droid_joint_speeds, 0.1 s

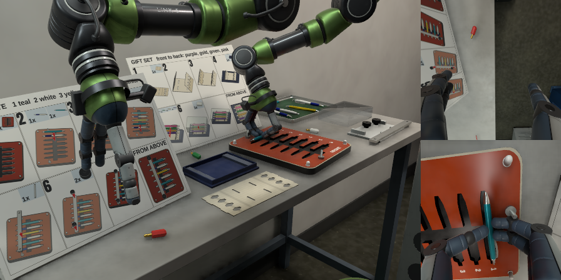R joints -50 33 36 28 -99 42, 363 192 25, 0 0 -100, 100 7 0, 4, tips 0 -12 128, 12 9 130, -12 9 130. L joints 80 38 56 -40 -95 -90, 120 828 187, 0 0 -100, -99 13 0, 126, tips 0 75 145, 12 -74 147, -12 -74 147. Torso joints 816. Base. Camera -395 1100 449, 69 -64 -34, -68 -73 -1

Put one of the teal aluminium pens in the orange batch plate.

[0.00, 0.01, -0.02, 0.00, 0.00, -0.01, 0.99, 0.000, 0.000, 0.000, 0.000, 0.000, 0.000, 0.000, 0.000, 0.000, 0.00, 0.00, -0.01, 0.00, 0.00, 0.00, 0.00, 0.000, 0.000, 0.000, 0.000, 0.000, 0.000, 0.000, 0.000, 0.000, 0.000, 0.000, 0.000, 0.00]
